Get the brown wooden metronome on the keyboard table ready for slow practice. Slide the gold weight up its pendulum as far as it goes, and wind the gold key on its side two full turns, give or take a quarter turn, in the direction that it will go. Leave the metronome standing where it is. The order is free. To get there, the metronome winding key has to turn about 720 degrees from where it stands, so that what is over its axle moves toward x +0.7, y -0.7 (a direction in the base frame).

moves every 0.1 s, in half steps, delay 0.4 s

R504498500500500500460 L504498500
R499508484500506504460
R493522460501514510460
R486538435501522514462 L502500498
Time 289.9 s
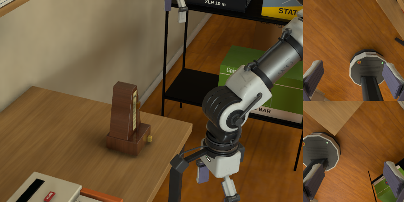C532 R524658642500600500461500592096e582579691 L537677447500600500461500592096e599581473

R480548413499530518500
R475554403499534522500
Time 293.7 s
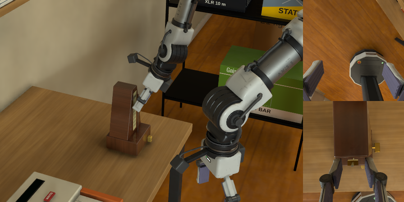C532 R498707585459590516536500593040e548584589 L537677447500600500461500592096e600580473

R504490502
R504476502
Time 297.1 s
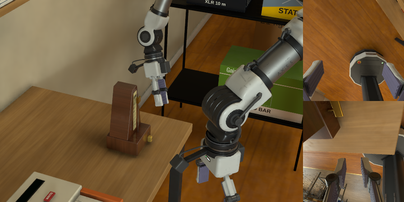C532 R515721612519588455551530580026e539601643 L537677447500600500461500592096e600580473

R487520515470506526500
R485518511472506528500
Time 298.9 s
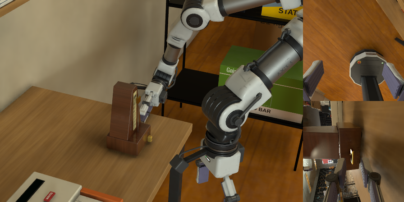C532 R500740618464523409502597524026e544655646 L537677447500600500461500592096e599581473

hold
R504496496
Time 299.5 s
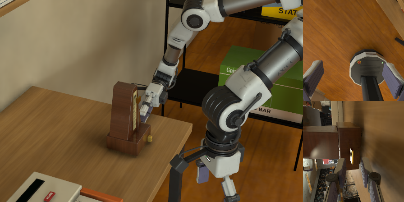C532 R500740617464523410502597523026e544656646 L537677447500600500461500592096e599581473

R485506463500500502500
R485504459
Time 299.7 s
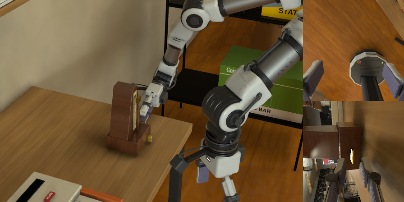C532 R500740617464523410502597523026e544655646 L537677447500600500461500592096e599581473

R490500469
R497498484
hold
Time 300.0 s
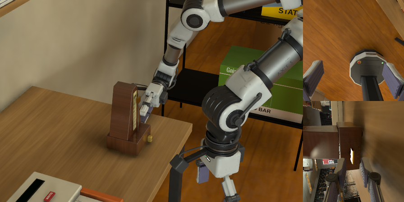C532 R499741615464522410502597523026e544656643 L537677447500600500461500592096e599581473

hold
hold
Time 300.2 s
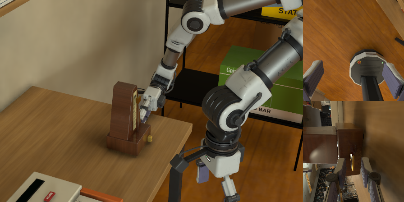C532 R497741611464522409501597523026e544657641 L537677447500600500461500592096e599581473

hold
R502498500483510459484
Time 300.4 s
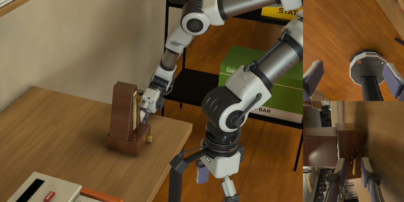C532 R497741609464522409501597523026e544657641 L537677447500600500461500592096e599581473

R502496500466520418500
R504496500457526397500
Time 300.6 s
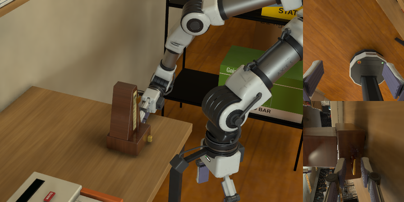C532 R497741610464522410501597523026e544657641 L537677447500600500461500592096e599581473

R504496498457526395500
R502496498457526395500
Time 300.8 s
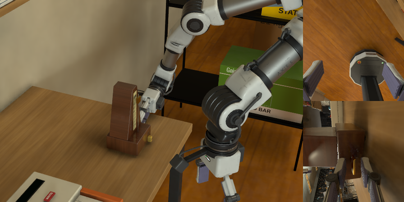C532 R497741610464522410503597523026e544657641 L537677447500600500461500592096e599581473

R502496498455526395497
R502496498457526395500
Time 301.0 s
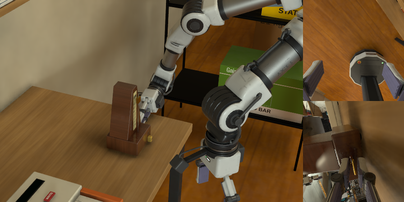C532 R497741610464522410529595512011e544657641 L537677447500600500461500592096e599581473

R502498498457526395504
R502498498457526397500
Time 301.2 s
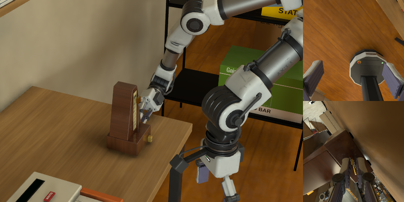C532 R497741610464523410561579495011e543657641 L537677447500600500461500592096e599581473

R504498500457528397500
R504496500457528395497
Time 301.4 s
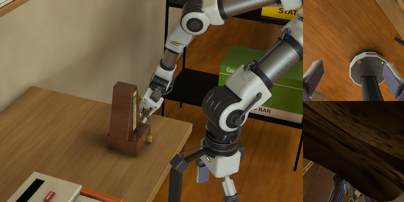C532 R497741610464523409584549479006e544657641 L537677447500600500461500592096e599581473

R504496500457526395500
R502496500455526395500
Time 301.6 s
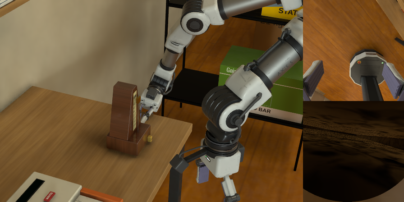C532 R497741610464523409593511466009e544657641 L537677447500600500461500592096e599581473

R502496500455526395503
R502496500457526395500
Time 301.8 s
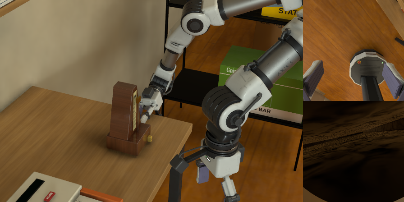C532 R497741610464522409586472459011e544657641 L537677447500600500461500592096e599581473

R504498498461524402500
R504498498474516438500
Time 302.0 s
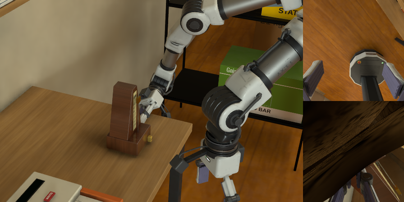C532 R497741610464523410566437458006e543657641 L537677447500600500461500592096e599581473

R504498498488508475500
hold
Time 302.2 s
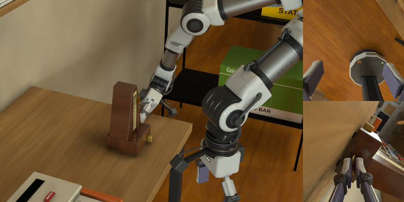C532 R497741610464522409533412465006e544657641 L537677447500600500461500592096e599581473

R502496500502500500500
hold
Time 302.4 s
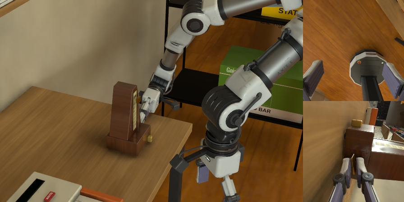C532 R497741610464522409498403477009e544657641 L537677447500600500461500592096e599581473

hold
hold
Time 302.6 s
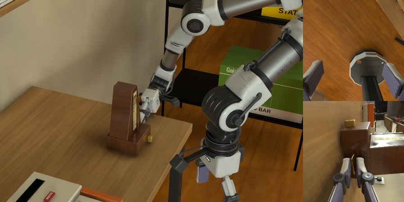C532 R497741610464522409486403482009e544657641 L537677447500600500461500592096e599581473

hold
hold
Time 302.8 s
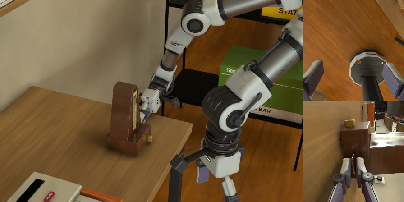C532 R497741610464523410486403482009e544657641 L537677447500600500461500592096e599581473

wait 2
R509496519500500500508
R516496535502498506500
R516496531517490541500
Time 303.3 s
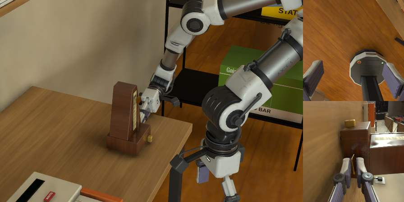C532 R497741610464523410486403481009e544657641 L537677447500600500461500592096e599581473

R509496509531480580500
R504496498543474601500
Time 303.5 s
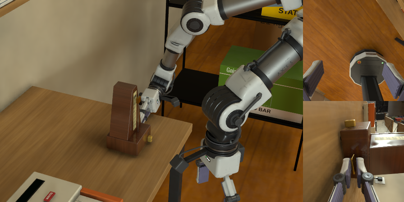C532 R497741611464523410486403481012e544657641 L537677447500600500461500592096e599581473

R502498496545474605500
R502498500543474605500
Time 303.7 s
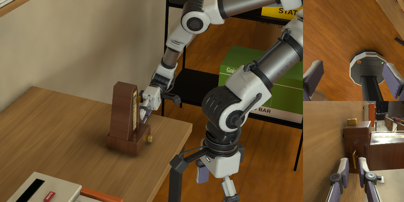C532 R499741615464523410496403477017e544657644 L537677447500600500461500592096e599581473

R502498500543472607500
R502496500545472609500
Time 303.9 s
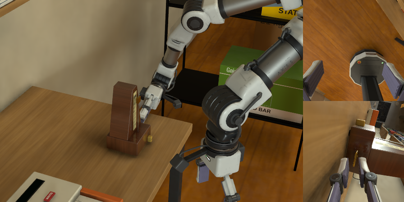C532 R499741615464522409523408468017e544657644 L537677447500600500461500592096e599581473

R504496498543474605500
R504496500543474605500
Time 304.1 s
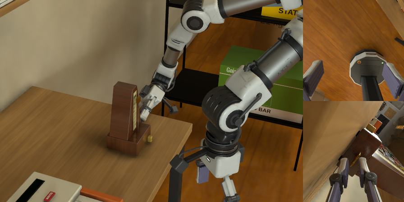C532 R499741615464523410557428459017e544656644 L537677447500600500461500592096e599581473

R502498500543474605500
R502498500545474605500
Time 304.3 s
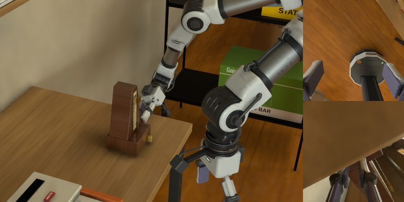C532 R499741615464523409582462458017e544657644 L537677447500600500461500592096e599581473

R504498498545474605500
R502496498543472607500
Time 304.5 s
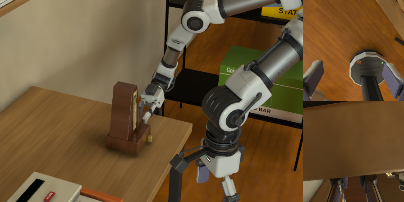C532 R499741615464522410593501463017e544657644 L537677447500600500461500592096e599581473

R502496498543472605500
R502498500545474605500
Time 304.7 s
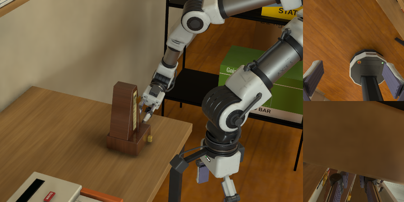C532 R499741615464522410588540475017e544657644 L537677447500600500461500592096e599581473

R502498498541476599500
R499496488526484564500
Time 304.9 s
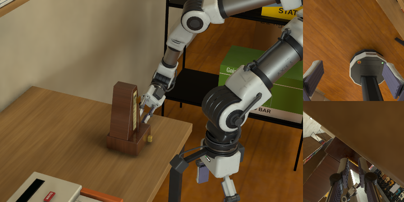C532 R499741615464523410568572491017e544657644 L537677447500600500461500592096e599581473

R494496476512492527500
R492496474
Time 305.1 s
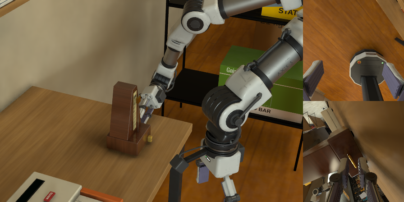C532 R499741615464523409537593508017e544657644 L537677447500600500461500592096e599581473

R495496478
hold
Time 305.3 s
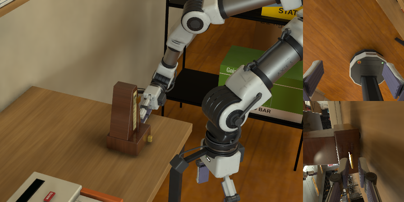C532 R499741614464522409504597522017e544657644 L537677447500600500461500592096e599581473

R502498496
hold
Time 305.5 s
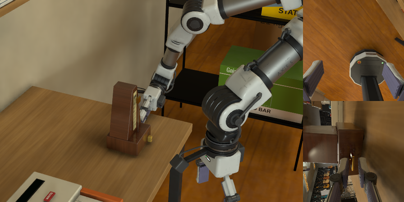C532 R498741612464523409498597525017e544657642 L537677447500600500461500592096e599581473

R502498498
hold
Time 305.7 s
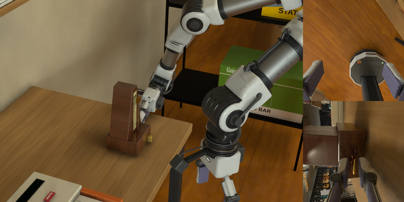C532 R497741610464523409498597525017e543657641 L537677447500600500461500592096e599581473

hold
R502496500483512459493
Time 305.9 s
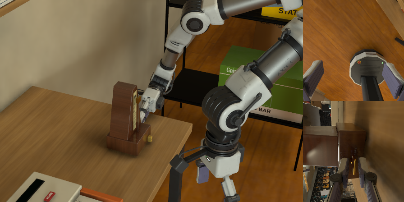C532 R497741610464523409498597525017e544657641 L537677447500600500461500592096e599581473

R502496500466522418500
R504496500457526397500
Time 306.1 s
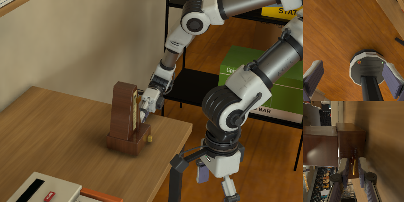C532 R497741610464523409498597525017e544657641 L537677447500600500461500592096e599581473

R504496500455526395500
R502496498455526393500
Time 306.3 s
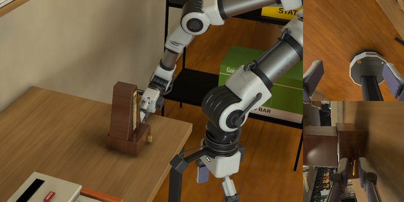C532 R497741610464523410508597521014e543657641 L537677447500600500461500592096e599581473

R502496498455526395500
R502496498457526395500
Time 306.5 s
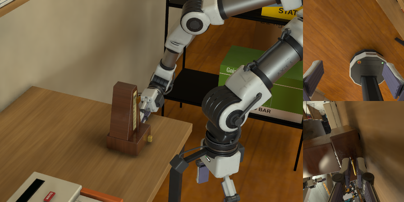C532 R497741610464523410535593510010e543657641 L537677447500600500461500592096e599581473

R502498498457528395500
R502496500457528393500
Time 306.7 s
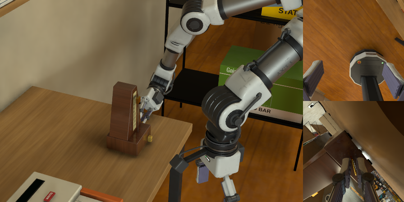C532 R497741610464523409567574492010e543657641 L537677447500600500461500592096e599581473

R504496498455528393500
R504496500457526395500
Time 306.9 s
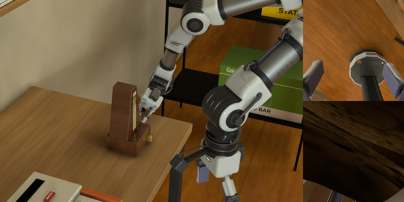C532 R497741610464522409587542476010e544657641 L537677447500600500461500592096e599581473

R504498500457526395500
R502498500457526395500
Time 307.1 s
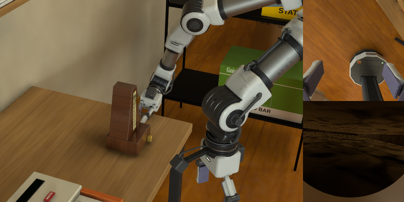C532 R497741610464523410593503464010e544657641 L537677447500600500461500592096e599581473

R502498500455528395500
R502496498457528395500
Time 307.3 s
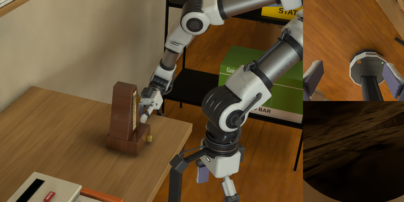C532 R497741610464522410583463458010e543657641 L537677447500600500461500592096e599581473

R504496498459524401500
R504496498473516434500
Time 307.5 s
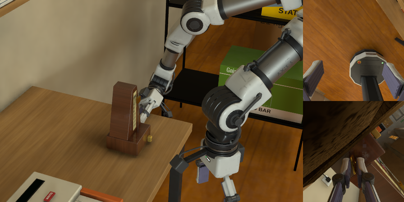C532 R497741610464523409559430459010e543657641 L537677447500600500461500592096e599581473

hold
R502496500498502496500
